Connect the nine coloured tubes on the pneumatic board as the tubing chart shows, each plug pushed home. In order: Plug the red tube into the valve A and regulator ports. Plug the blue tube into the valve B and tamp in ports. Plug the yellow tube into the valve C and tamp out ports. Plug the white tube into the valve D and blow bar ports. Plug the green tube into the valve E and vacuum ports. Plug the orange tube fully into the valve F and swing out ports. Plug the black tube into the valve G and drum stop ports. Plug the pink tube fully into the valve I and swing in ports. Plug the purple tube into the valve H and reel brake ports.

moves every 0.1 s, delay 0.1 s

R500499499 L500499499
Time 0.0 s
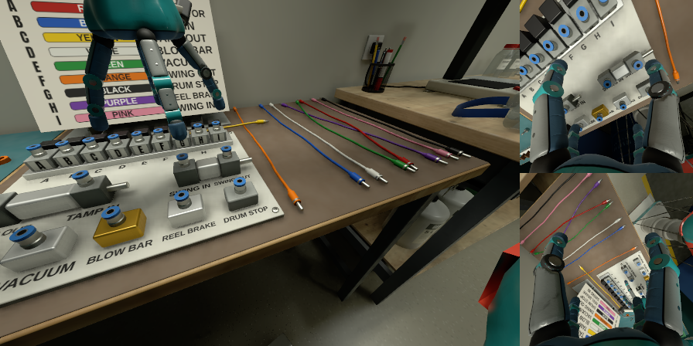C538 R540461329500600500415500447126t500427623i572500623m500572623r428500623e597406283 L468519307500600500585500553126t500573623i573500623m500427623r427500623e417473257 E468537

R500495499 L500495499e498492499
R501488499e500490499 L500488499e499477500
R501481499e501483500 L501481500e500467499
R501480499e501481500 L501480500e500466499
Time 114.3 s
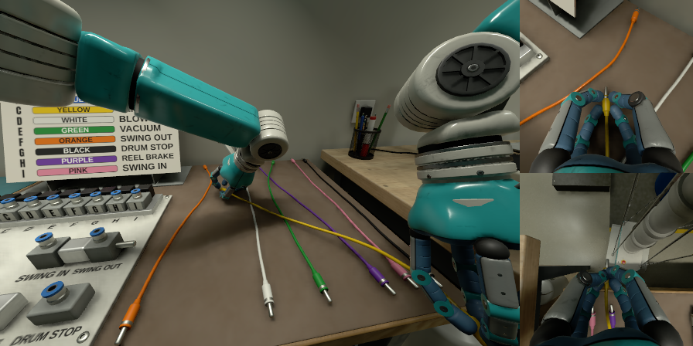C525 R549546270509586451419535547002t500498622i507500624m500513623r488500623e597451289 L475558350448574543505452588014t500512623i513500623m500484623r484500623e446489293 E500525

Lt500495500i494500500
Lt500495500i494500500
Lt500495500i494500500
Lt500499499i497500498m500501500r501500500
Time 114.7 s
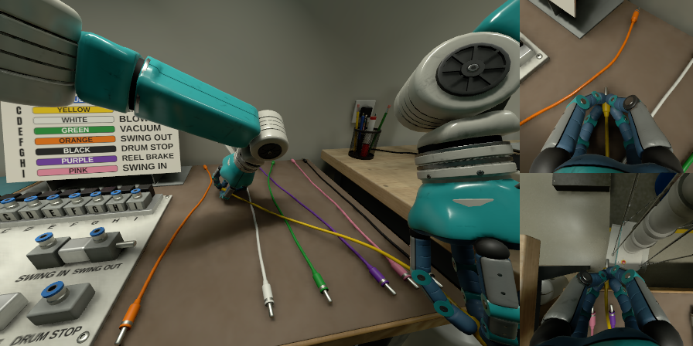C525 R549546270509586451419535547002t500498622i507500624m500513623r488500623e597451289 L475558350448574543505452588010t500507624i508500624m500484622r483500622e446489293 E500525

Lt500494495i489500492m500509496r509500496
Lt500488491i481500486m500517491r517500491
Lt500485490i477500484m500521488r521500488
Lt500490494i484500490m500513493r513500493
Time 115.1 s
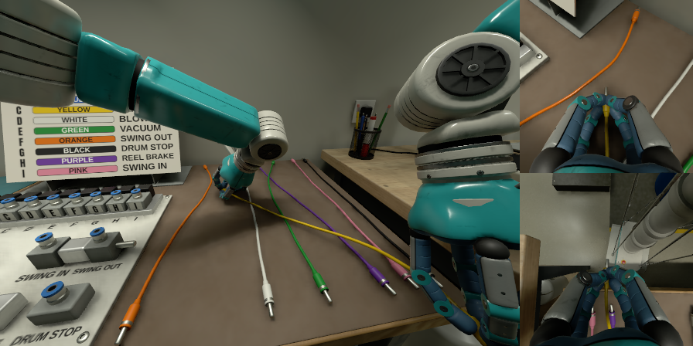C525 R549546270509586451419535547002t500498622i507500624m500513623r488500623e597451289 L475559350448574543505452588006t500505622i506500622m500486621r486500621e446489292 E500525

Lt500491495i485500491m500512494r512500494
hold
hold
hold
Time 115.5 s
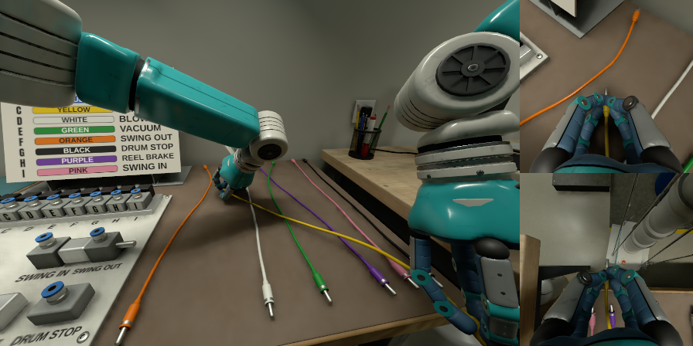C525 R549546270509586451419535547002t500498622i507500624m500513623r488500623e597451289 L475558350448574543505452588005t500505622i506500623m500486622r486500621e446489292 E500525

hold
R500496499 L501495498
R500492499 L503487496
R500487500 L506477494500500499500
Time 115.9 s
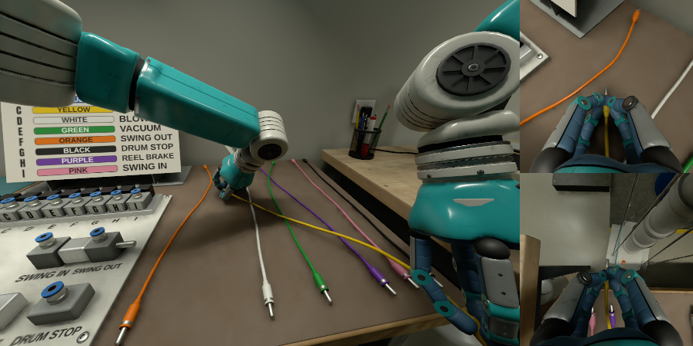C525 R549546270509586451419535547002t500498622i507500624m500513623r488500623e598450288 L475558350448574543505453588005t500505622i506500623m500486622r486500621e445488293 E500525

R499482501502499501500 L508468493499499497500
R498481503503497502500 L508464494497498494500
R498483506505496503500 L505464498496497491500e487476504
R497486509507495504500 L502467501494497488500
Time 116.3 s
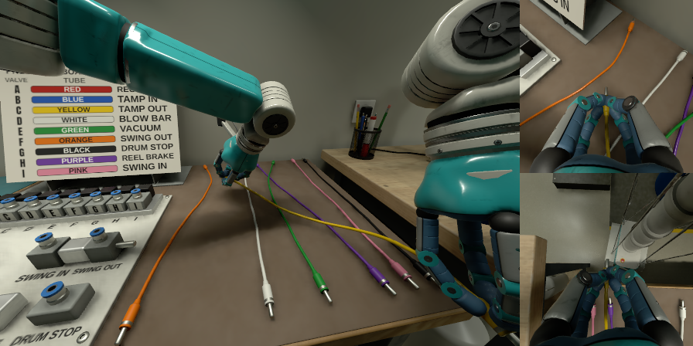C525 R549539271509588454417532546002t500498622i507500624m500513623r488500623e600446286 L478545348452578540500455589005t500505622i506500623m500486622r486500621e441479295 E500525

R496488511509493505500 L501469503493496485500
R496490511509493506500 L499471504492496484500
R496490511509493506500 L499472505492496483500
R497490511509493506500 L499472506492496483500
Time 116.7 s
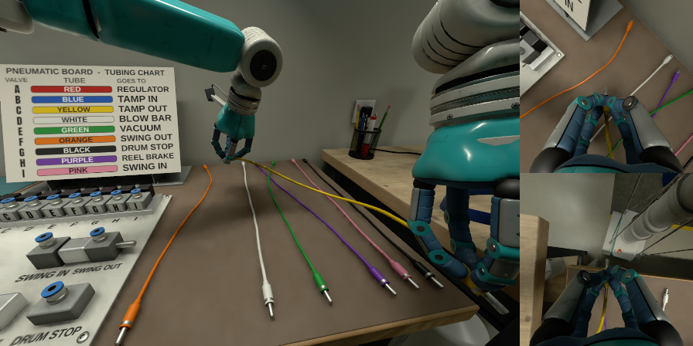C525 R547535277505594466411520541002t500498622i507500624m500513623r488500623e602442283 L479532349469591529486466593005t500505622i506500623m500486622r486500621e433473296 E500525

R496490512510493506500e504490493 L499472505492496484500
R496490512510493506500 L498472505492496484500
R497490512509493506500 L498472505492496483500
R497491511509493505500 L498473504492496483500
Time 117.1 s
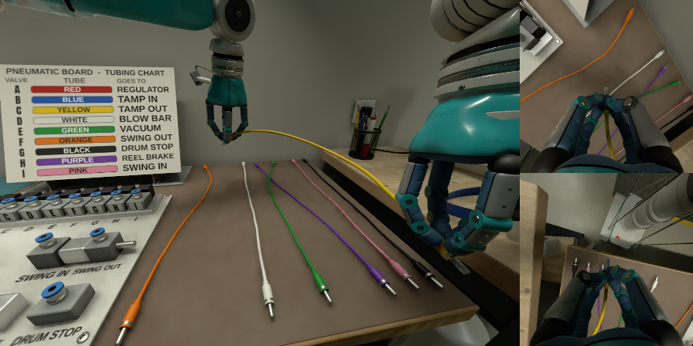C525 R545531283499598480406506533002t500498622i507500624m500513623r488500623e605438280 L479521352492598516474482595005t500505622i506500623m500486622r486500621e427470296 E500525

R496491512509493505500 L498473503492496484500
R495490513510493506500 L497472498493495485500
R496490515511492507500 L495472490493493485500
R494491519512492507500 L493473478494492486500
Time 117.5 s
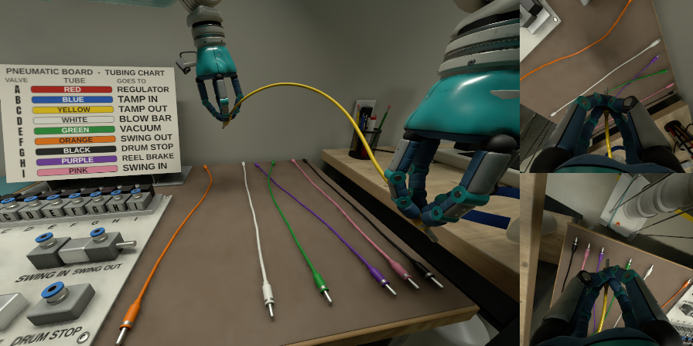C525 R543528289492599494403494522002t500498622i507500624m500513623r488500623e608437277 L478510352515599505465501594005t500505622i506500623m500486622r486500621e421469295 E500525

R493492523512492508500 L490473466494491488500e458498492
R492492525513492508500 L488473459494490488500t500490494i484500490m500514493e453498488
R492491525513492508500e506501496 L487473455494489488500t500489493i482500488m500516491r515500492
R492491526513491508500e505501497 L487473453494488489500t500488492i480500486m500518490r517500490
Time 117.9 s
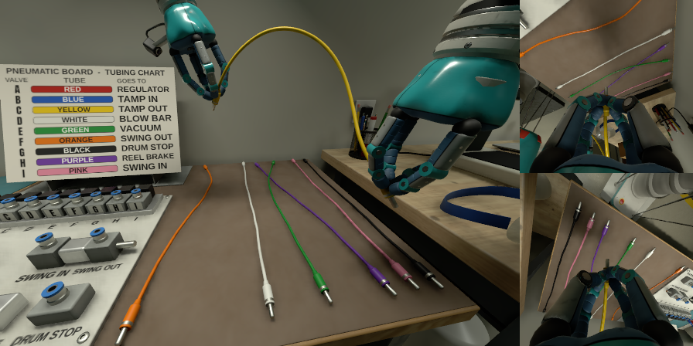C525 R540525300480597510402479507002t500498622i507500624m500513623r488500623e611437275 L474498337534594501453516587005t500505622i506500623m500486622r486500621e401468290 E500525

R491491527514491509500 L487473453494488489500t500487491i479500485m500518489r518500489
R492492525514492508500 L487474454494489489500
R494492524513492508500 L488475455494490489500
R494492521511493507500 L490478461495491491500r517500490
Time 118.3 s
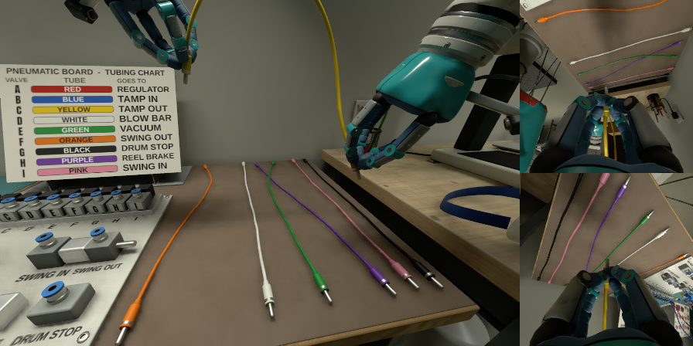C525 R536522312466591525406468489002t500498622i507500624m500513623r488500623e614440274 L469487317549587501443531576004t500504621i506500622m500487621r487500621e384468280 E500525

R496494515508495505500 L493484472496494494500
R498496509505497503500 L496490483497496496500t500490493i481500487m500516491r514500492
R499498504 L498495492t500491494i483500489m500514492r512500493
Lt500492495i485500490m500512493r511500494
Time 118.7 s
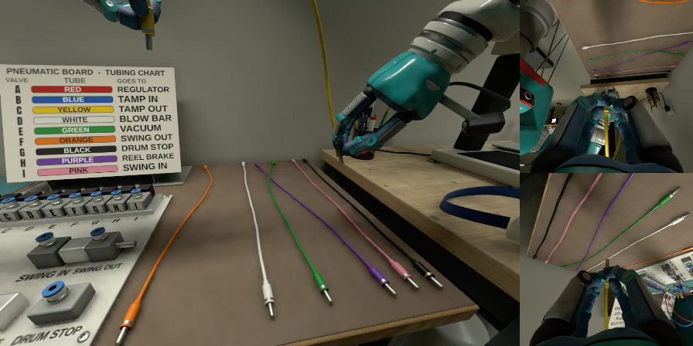C525 R534520318458585532409463480002t500498622i507500624m500513623r488500623e615442274 L467482307556583502439540569004t500504621i506500622m500487621r487500621e378467275 E500525

L500498499
hold
hold
hold
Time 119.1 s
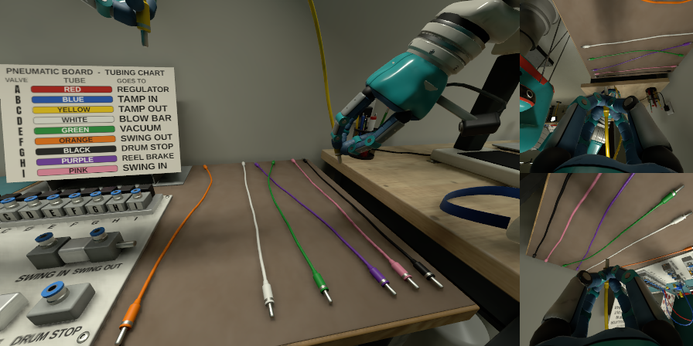C525 R534520318458585532409463480002t500498622i507500624m500513623r488500623e615442274 L467482307556583501439540569005t500504621i506500622m500486621r486500621e378467275 E500525

R500497498
hold
hold
hold
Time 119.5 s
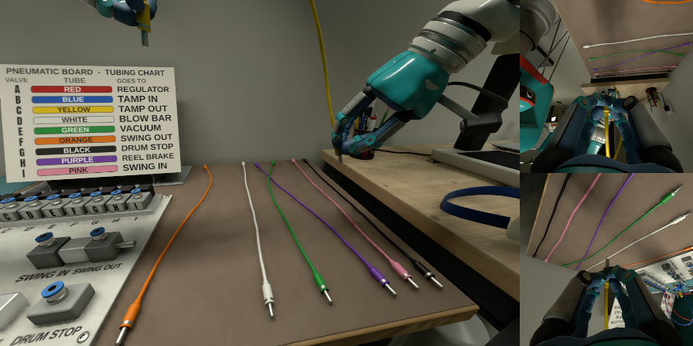C525 R534520318458585532409463480002t500498622i507500624m500513623r488500623e615442274 L467482307556583501439540569005t500504621i506500622m500486621r486500621e379467275 E500525

B500500502
B501500509
B502500522
B502501534
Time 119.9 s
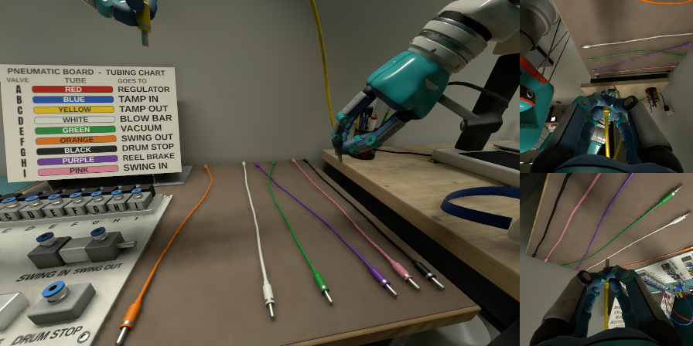C525 R534520318458585532409463480002t500498622i507500624m500513623r488500623e615442276 L467481307556583501440540569005t500504621i506500622m500486621r486500621e378467274 E500525

R498499499 B502502544
R499499500 L499499499 B503503553
L499499500 B504505560
B505506567
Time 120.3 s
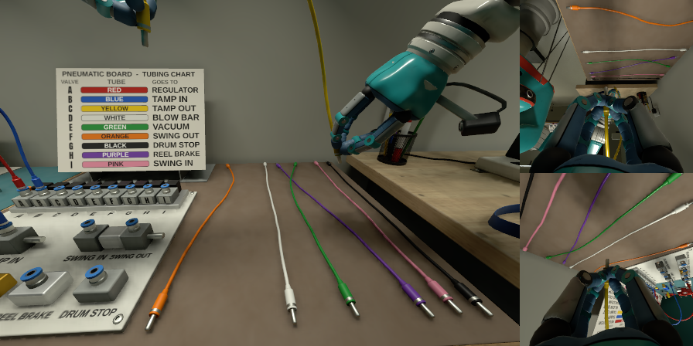C525 R534520318458585532409463480002t500498622i507500624m500513623r488500623e614442278 L466482307556583501439540569005t500504621i506500622m500486621r486500621e377468273 E500525

R499498500 L499498499 B505508569
B506511569
B506514569
B506516568
